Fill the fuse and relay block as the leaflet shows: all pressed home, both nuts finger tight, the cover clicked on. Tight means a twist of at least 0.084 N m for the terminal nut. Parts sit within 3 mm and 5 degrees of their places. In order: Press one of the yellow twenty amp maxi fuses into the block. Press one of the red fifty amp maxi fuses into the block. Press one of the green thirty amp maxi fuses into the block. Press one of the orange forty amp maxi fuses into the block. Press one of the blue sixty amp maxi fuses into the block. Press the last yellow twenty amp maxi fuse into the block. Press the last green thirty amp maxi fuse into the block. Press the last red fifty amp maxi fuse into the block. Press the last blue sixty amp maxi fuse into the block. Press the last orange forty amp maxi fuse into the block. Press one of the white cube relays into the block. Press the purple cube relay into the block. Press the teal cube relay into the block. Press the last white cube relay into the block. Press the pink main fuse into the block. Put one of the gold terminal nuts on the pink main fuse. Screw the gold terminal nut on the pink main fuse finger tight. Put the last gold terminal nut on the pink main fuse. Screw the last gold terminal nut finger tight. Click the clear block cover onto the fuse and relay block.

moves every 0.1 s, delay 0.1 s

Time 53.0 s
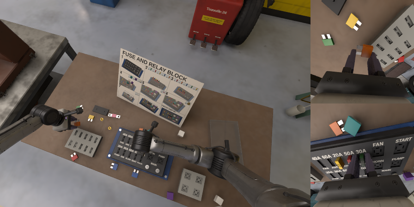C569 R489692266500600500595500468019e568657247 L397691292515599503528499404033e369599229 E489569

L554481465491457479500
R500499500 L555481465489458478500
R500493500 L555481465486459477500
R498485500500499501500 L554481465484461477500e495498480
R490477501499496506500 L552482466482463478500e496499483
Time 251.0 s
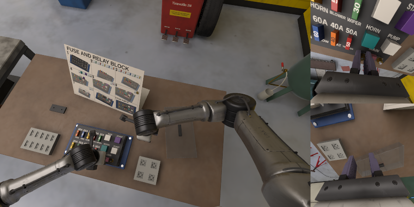C569 R490667281500600500522500598035e571624293 L434688254500600500596500473012e368614214 E489569

L499500500500560500500e496487515
L499500500500560500500
L499500500500561500500
L499500500500561500500
L499500500500561500500
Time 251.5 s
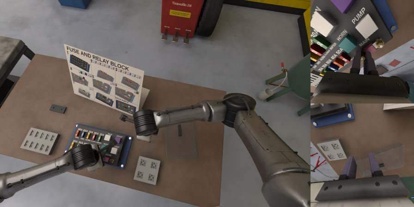C569 R490667281500600500522500598035e571624293 L434688254500600500520500402012e367608221 E489569

L499500500500560500500
L499500501500560500500e500487517
L499500501501561500500
L499500501501561500500
L499500501501560500500
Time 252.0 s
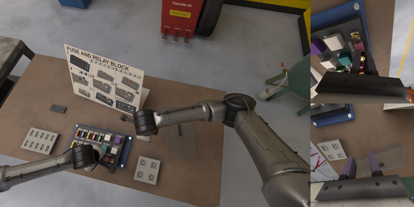C569 R490667281500600500522500598035e571624293 L434688254500600500422500437012e367602229 E489569

L499500501500560500500
L500500501500561500500e504485522
L500500501501561500500
L500500501501561500500
L500500501501556500514
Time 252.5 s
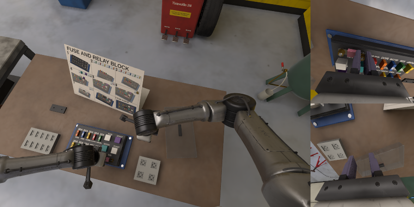C569 R490667281500600500522500598035e571624293 L434688254500600500404500529012e368596237 E489569

L500500501500536500508
L500500501500514500500
hold
hold
L501500500500500500500
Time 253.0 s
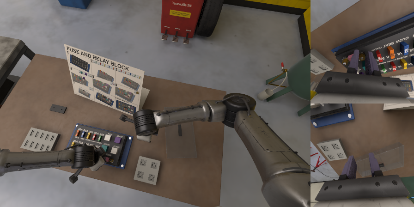C569 R490667281500600500522500598035e571624293 L433688254500600500433500574020e370592242 E489569

L501500500500496500500
L500500500500476500500
L500500500500454500500
L500500499500442500500
L500500500500439500500
